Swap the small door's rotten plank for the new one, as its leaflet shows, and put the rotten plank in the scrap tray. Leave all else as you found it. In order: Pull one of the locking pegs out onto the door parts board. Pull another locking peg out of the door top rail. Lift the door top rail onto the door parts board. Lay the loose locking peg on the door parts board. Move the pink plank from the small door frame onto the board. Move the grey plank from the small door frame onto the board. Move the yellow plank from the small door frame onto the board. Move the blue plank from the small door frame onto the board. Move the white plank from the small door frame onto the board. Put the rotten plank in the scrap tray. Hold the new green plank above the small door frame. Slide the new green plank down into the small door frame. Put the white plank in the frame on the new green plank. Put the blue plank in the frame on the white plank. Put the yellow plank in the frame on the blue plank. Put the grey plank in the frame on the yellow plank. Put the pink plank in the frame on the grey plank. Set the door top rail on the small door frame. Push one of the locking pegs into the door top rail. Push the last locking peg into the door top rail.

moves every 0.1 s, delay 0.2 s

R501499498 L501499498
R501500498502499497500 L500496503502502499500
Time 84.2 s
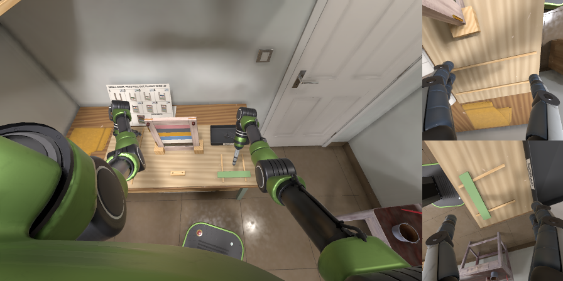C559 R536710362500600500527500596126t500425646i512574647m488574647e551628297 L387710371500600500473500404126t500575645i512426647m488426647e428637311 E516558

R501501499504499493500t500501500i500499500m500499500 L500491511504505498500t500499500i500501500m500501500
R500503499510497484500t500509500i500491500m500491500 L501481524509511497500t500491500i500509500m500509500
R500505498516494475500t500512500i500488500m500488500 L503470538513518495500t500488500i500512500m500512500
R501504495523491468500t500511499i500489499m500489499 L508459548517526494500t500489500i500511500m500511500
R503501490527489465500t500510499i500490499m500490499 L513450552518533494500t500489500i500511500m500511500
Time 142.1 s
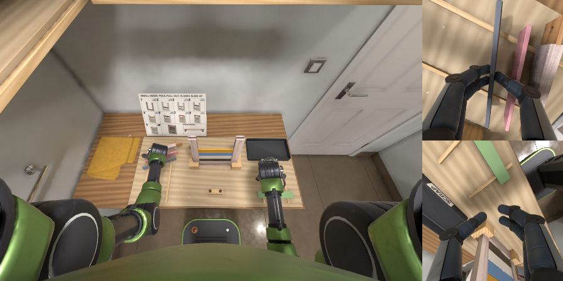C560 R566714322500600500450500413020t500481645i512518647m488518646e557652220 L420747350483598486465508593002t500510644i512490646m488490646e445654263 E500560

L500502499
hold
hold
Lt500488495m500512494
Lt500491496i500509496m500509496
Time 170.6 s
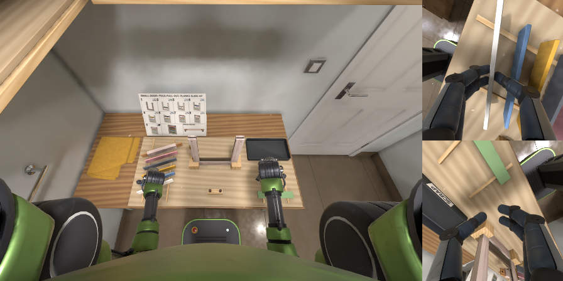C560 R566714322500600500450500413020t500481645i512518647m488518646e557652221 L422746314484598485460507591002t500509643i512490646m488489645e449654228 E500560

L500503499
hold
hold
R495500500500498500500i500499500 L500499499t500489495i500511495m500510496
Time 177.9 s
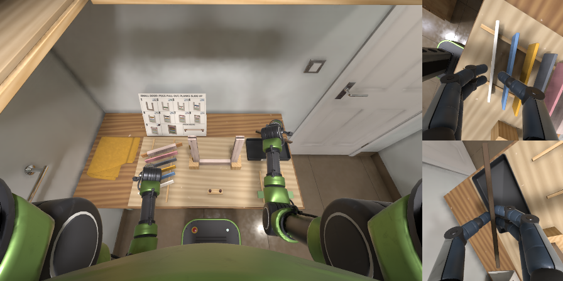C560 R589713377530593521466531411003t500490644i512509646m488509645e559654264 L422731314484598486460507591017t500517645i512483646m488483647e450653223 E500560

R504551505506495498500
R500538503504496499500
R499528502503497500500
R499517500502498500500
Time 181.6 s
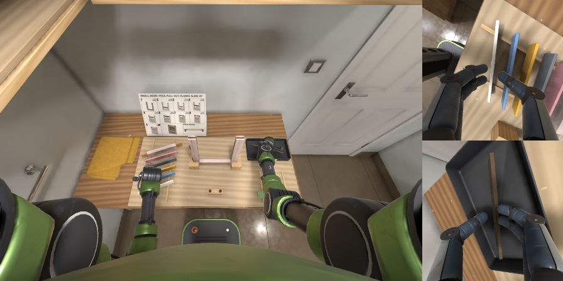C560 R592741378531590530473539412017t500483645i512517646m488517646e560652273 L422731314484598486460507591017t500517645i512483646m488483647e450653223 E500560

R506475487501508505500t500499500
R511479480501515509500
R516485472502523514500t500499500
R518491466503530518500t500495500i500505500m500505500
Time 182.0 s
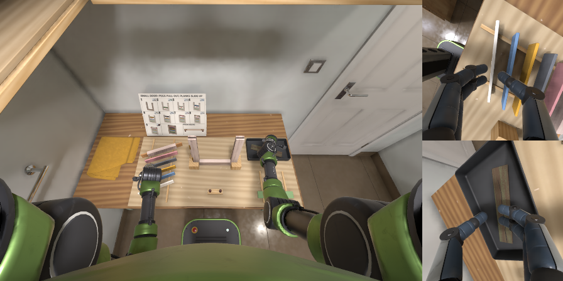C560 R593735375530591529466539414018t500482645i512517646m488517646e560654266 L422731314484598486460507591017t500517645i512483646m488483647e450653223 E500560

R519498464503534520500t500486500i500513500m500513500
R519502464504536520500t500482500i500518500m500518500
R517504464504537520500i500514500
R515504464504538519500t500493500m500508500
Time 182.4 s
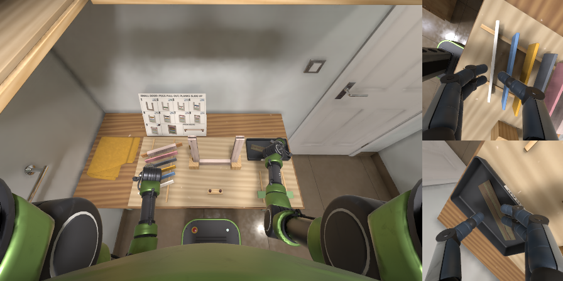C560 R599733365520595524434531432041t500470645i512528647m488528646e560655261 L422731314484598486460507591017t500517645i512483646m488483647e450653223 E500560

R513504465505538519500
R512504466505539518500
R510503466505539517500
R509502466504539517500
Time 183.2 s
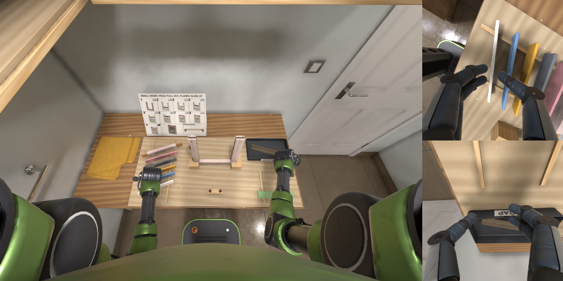C560 R605735344502597525400500507056t500463645i512536646m488536646e559656254 L422731314484598486460507591017t500517645i512483646m488483647e450653223 E500560

R503499467502540513500
R502499466501541513500
R500498464500541512500
R498496463500541512500
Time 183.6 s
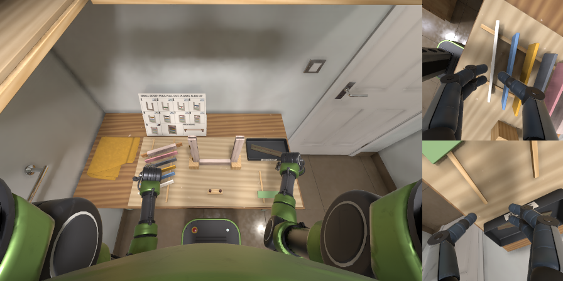C560 R607735333499596528416484552056t500463645i512536646m488536646e559656251 L422731314484598486460507591017t500517645i512483646m488483647e450653223 E500560

R496495462499541511500
R494494462497541511500
R492495461495541510500
R490496460493541510500
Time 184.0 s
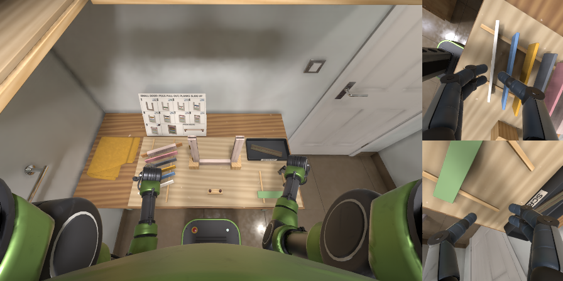C560 R606734322500596528448476582056t500463645i512536646m488536646e557656248 L422731314484598486460507591017t500517645i512483646m488483647e450653224 E500560

R489499460492539509500
R489503463490535508500
R491512471489527506500
R494521481489517504500
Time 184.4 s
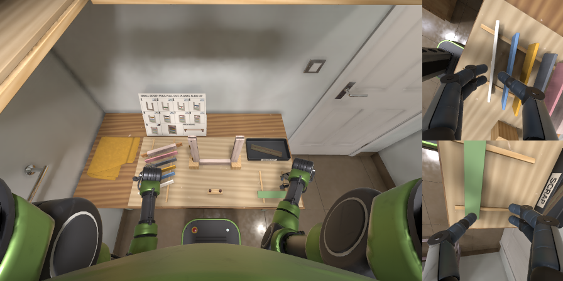C560 R603734312501598521483480596056t500463645i512536646m488536646e556656246 L422731314484598486460507591017t500517645i512483646m488483647e450653224 E500560

R497525490490509502500
R499524496492504501500
R499516498
R500509499
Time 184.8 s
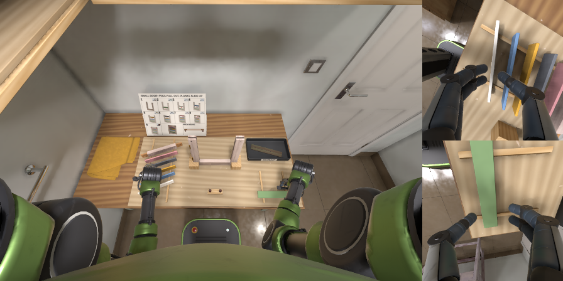C560 R602740307500600510499490600056t500463645i512536646m488536646e558656249 L422731314484598486460507591017t500517645i512483646m488483647e450653224 E500560

hold
hold
hold
hold
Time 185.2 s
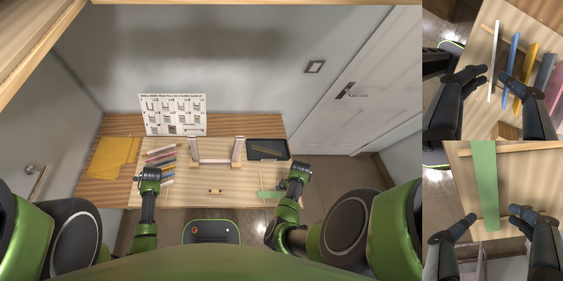C560 R602743307500600508499492600056t500463645i512536646m488536646e559656251 L422731314484598486460507591017t500517645i512483646m488483647e450653223 E500560

R500504499499500500500
R500510499497500500500
R500518499496501500500
R500524498495501500500
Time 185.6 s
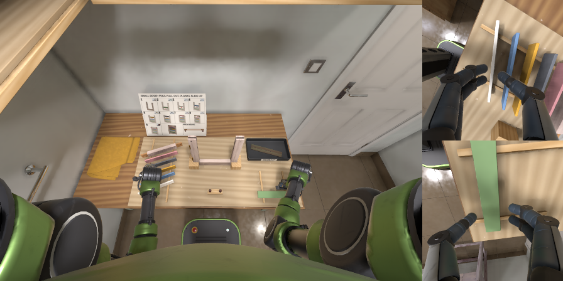C560 R602745307500600506499494600056t500463645i512536646m488536646e560656252 L422731314484598486460507591017t500517645i512483646m488483647e450653224 E500560

R500524498
R500520498
R499513498
hold
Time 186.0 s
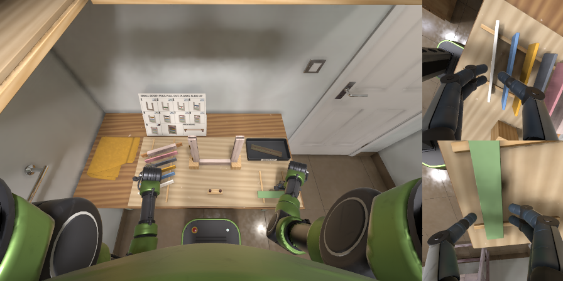C560 R602751306500600502500498600056t500463645i512536646m488536646e563655257 L422731314484598486460507591017t500517645i512483646m488483647e450653223 E500560

hold
hold
hold
Rt500508500i500492500m500492500
Rt500512500i500488500m500488500
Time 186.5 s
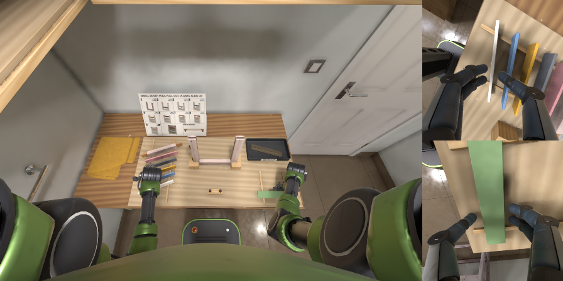C560 R602753306500600502500498600055t500463645i512536646m488536646e563655257 L422731314484598486460507591017t500517645i512483646m488483647e450653223 E500560

Rt500512500i500488500m500489500
Rt500504500i500497500m500497500
R500499499t500505498i500496499m500497499
Rt500513495i500490497m500491497
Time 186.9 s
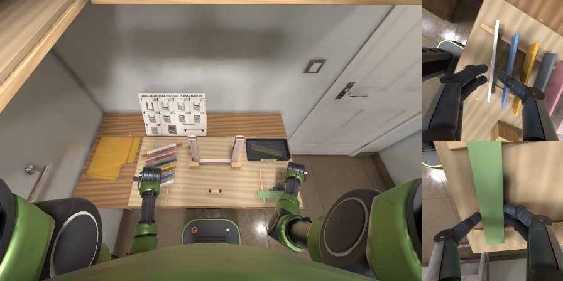C560 R602753306500600502500498600037t500473646i512527647m488527646e563655257 L422731314484598486460507591017t500517645i512483646m488483647e450653223 E500560

Rt500521492i500484495m500484495
Rt500519493i500484495
Rt500519494i500483495m500483496
hold
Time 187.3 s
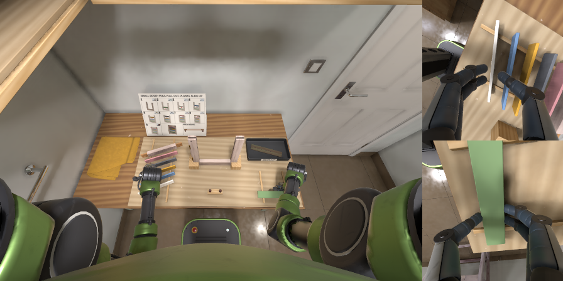C560 R602753306500600502500498600034t500475644i512526646m488526646e563655257 L422731314484598486460507591017t500517645i512483646m488483647e450653223 E500560

R500496500
R501489500
R501483500
R500480499
R500482499
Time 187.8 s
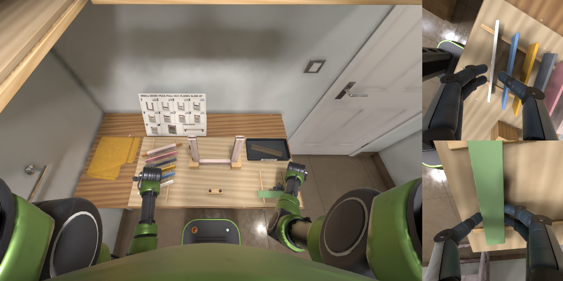C560 R602751306500600502500498600034t500475644i512526646m488526646e563655257 L422731314484598486460507591017t500517645i512483646m488483647e449653223 E500560

hold
hold
hold
hold
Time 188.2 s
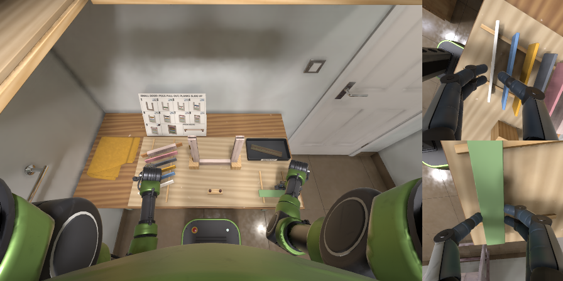C560 R602746307500600502500498600034t500475644i512526646m488526646e562655255 L422731314484598486460507591017t500517645i512483646m488483647e450653224 E500560

hold
R496496501503500500500
R492491504506500500500 L500499499t500504500i500497500m500497500
R483482510512500499500 L501493500
R476472516518500499500 L504485501
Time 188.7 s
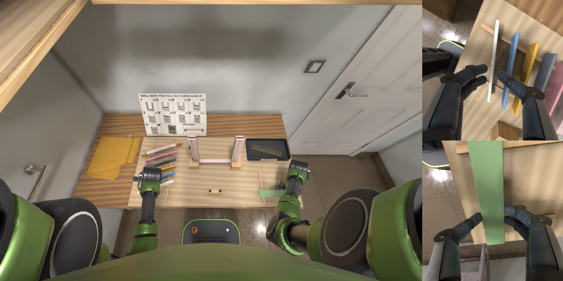C560 R602746307500600504500496600034t500475644i512526646m488526646e561656253 L422731314484598486460507591018t500518645i512483646m488483647e449653223 E500560

R466462521524499499500 L509470504
R458455525529499500500 L514455507
R452450528532499500500 L520439511500499500500
R447448529533499500500 L525427513
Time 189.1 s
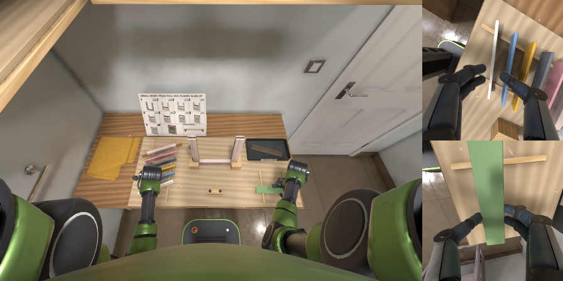C560 R593736313501597525500475597034t500475644i512526646m488526646e554656242 L424724316484598486460507591024t500521645i512480646m488480647e449653223 E500560

R441447527532499500500 L529419513499498500500
R435447523530499501500 L530416513499498500500
R432447520526500501500 L531415514
R430446518524500501500 L531416514
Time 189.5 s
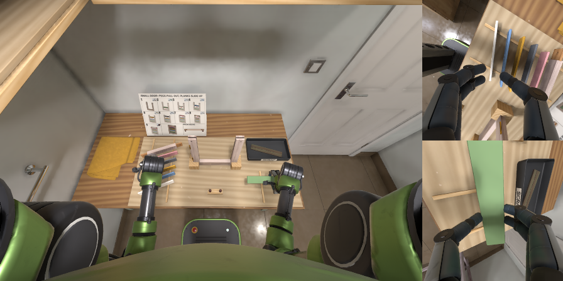C560 R579722322501585552499448585034t500475644i512526646m488526646e550653225 L431705320484598486459506591024t500521645i512480646m488480647e446654226 E500560

R427447517522500501500 L531416515
R426448516521499501500 L533417516
R427449516520499501500 L541421519499502499500
R430449517520499502500 L551427523499505500500
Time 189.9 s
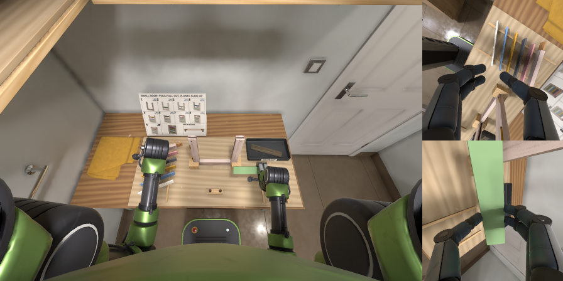C560 R557706328501570571499429570034t500475644i512526646m488526646e559650214 L440679324484598486458506590024t500521645i512480646m488480647e446656239 E500560

R431448517521499501500 L561439527499508500500
R432447516523499501500 L568452530499512500500
R435442516526499501500t500518494m500483494 L573467532499515499500
R441438516529499501500 L577477534500517499500
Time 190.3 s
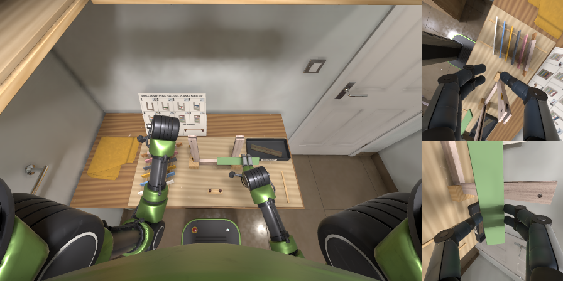C560 R533688333501551586499414551034t500475644i512526646m488526646e572650218 L457656333482597486464507593024t500521645i512480646m488480647e452654261 E500560

R452439517531499501500 L579484536500519499500
R463446520531499501500 L581488537500519499500
R476462528528499501500 L577490535500518499500
R486478535524499500500 L569492531500516499500
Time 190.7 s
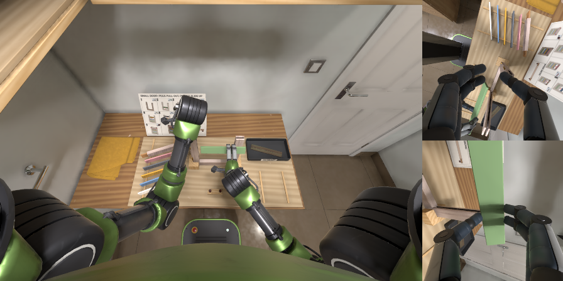C560 R517669339500523597500403523034t500475644i512526646m488526646e576652227 L481650344480597489482507598024t500521645i512480646m488480647e463649275 E500560

R493490534518499500500 L552494523501513499500
R496497527513499500500 L535497516501509499500
R497500516508499500500 L519499508
hold
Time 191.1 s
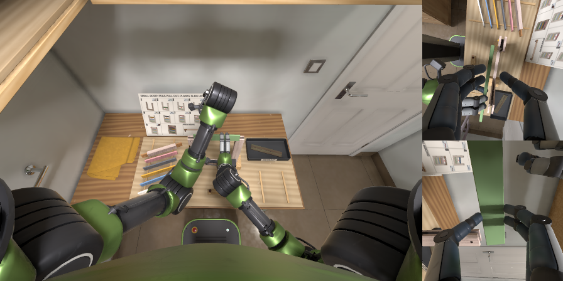C560 R513663349499501600500400501034t500475644i512526646m488526646e572653230 L499648353479597492497508600024t500521645i512480646m488480647e472644282 E500560

hold
R499499500
hold
hold
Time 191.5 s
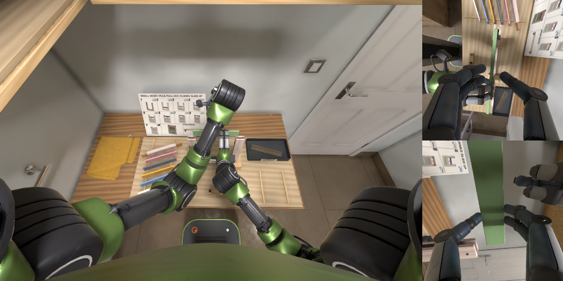C560 R513663351499498600500400498034t500475644i512526646m488526646e571653231 L501648354479598493499507600024t500521645i512480646m488480647e473643283 E500560

L497506498501501500500
L495513497
L494522495
L493527494501500499500
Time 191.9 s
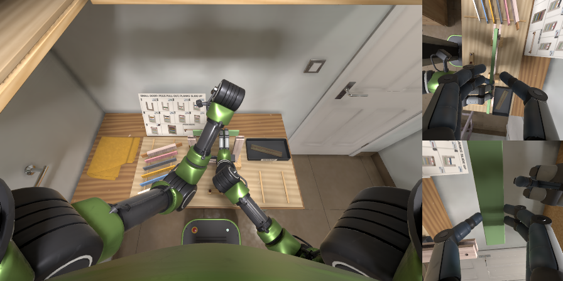C560 R513663352499498600500400498034t500475644i512526646m488526646e571653231 L501649354479598493499507600024t500521645i512480646m488480647e472644282 E500560

L495528495
L496525496
L498517498
hold
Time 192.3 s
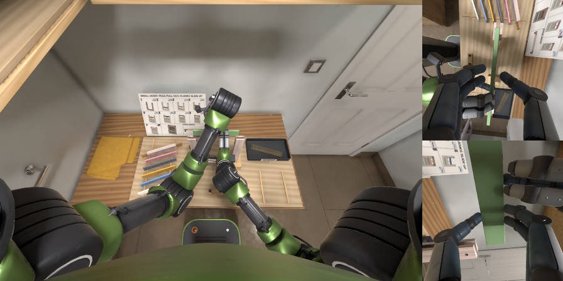C560 R513663352499498600500400498034t500475644i512526646m488526646e571653231 L499657353480598494500506600024t500521645i512480646m488480647e469647278 E500560

hold
Lt500497500i500503500m500504500
L500501498t500496500i500504500m500505500
L500501498i500504500m500505500
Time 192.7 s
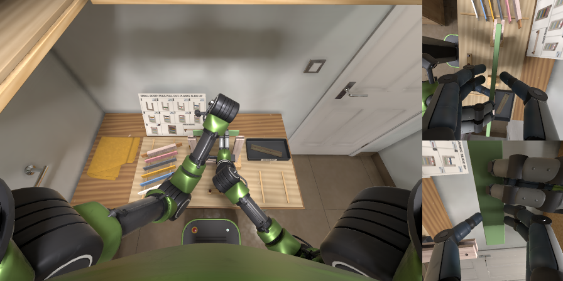C560 R513663352499498600500400498034t500475644i512526646m488526646e571653231 L499660353480598494500506600023t500521645i512481646m488481647e468648277 E500560

Lt500496501i500504501m500505500
Lt500496501i500504501m500505500
L499500499t500495500i500505500m500504500
Lt500497499i500503499m500502499
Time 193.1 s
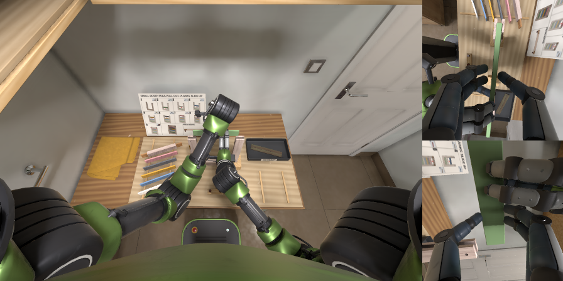C560 R513663352499498600500400498034t500475644i512526646m488526646e571653231 L499660353480598494500506600012t500516646i512485647m488487647e468648277 E500560

Lt500491496i500508497m500507497
Lt500485493i500511495m500512495
Li500511496
Lt500486494i500511496m500511496
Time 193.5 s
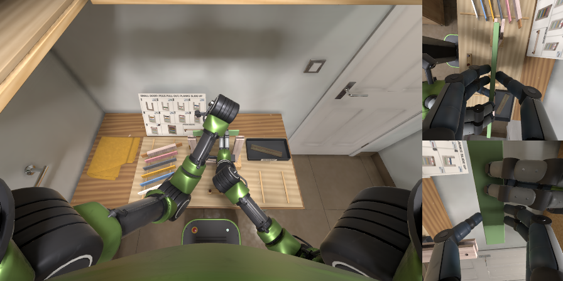C560 R513663352499498600500400498034t500475644i512526646m488526646e571653231 L499661353480598494500506600003t500511644i512491646m488491646e468648277 E500560

hold
Li500510496
Lt500487494m500510496
Rt500518495i500483494 Lt500488495i500509496m500509496
Lt500489495i500508496
Li500508497
Lt500490496m500508497
hold
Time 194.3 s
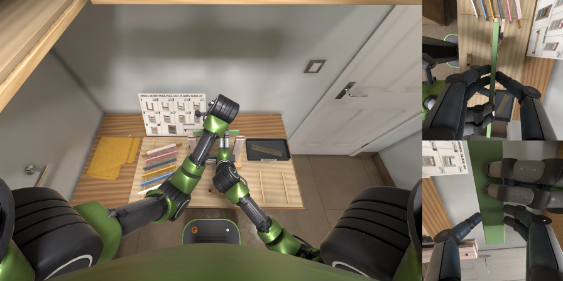C560 R513663352499498600500400498034t500474645i512525646m488525646e571653231 L499661353480598494500506600003t500511644i512490646m488491646e468648276 E500560

hold
L499498498i500508497
Li500507497
Lt500491496
Lm500507497
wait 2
Rt500510498i500492498m500492498
Rt500499500i500499500m500499500
Rt500499500i500501500m500501500
Rt500498500i500502500m500503500
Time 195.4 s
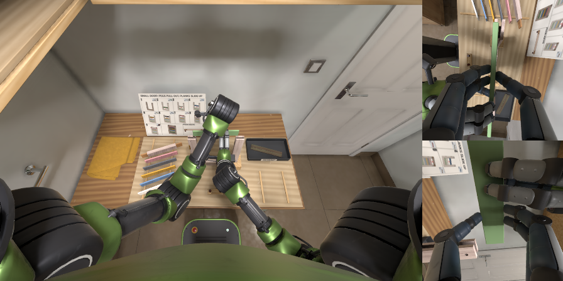C560 R513663352499498600501400498035t500473645i512526646m488525646e571653231 L499660353480598494499506600003t500511644i512490646m488491646e468648276 E500560

Rt500497500i500503500m500504500
Rt500492500i500508500m500508500
Rt500491500i500509500m500508500
hold
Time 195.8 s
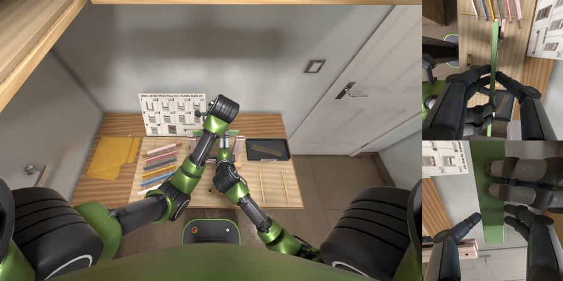C560 R513663352499498600500400498044t500469645i512530646m488530646e571653231 L499660353480598494499506600003t500511644i512490646m488491646e468648276 E500560

hold
hold
Rm500501501
Rm500501501
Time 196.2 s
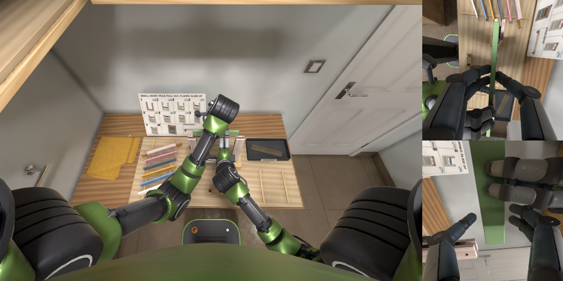C560 R513663352499498600500400498058t500462645i512537646m488537647e571653231 L499660353480598494500506600003t500511644i512490646m488491646e468648276 E500560

R499500495
R500501488
R500502478
R501502469500499499500
R504502467498495497500t500505501i500495501m500495500
R508502472497490495500
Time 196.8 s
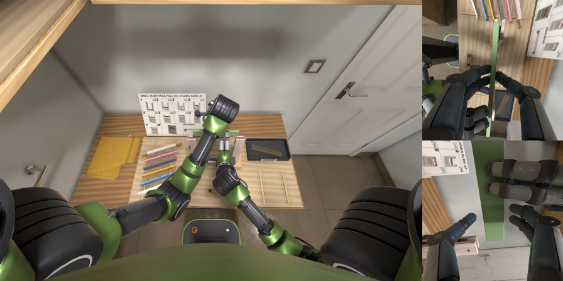C560 R514664345498498600500400498057t500462645i512537646m488537647e574652229 L499660353480598494500506600003t500511644i512490646m488491646e468648276 E500560

R512503481495486493500t500505500m500495500 Lm500508497
R513502489495484492500t500505500i500495500m500495500
R513502494495484492500t500504499i500497499m500497499 L500502500
R511502496495484492500t500511497i500491498m500491498 L501506501
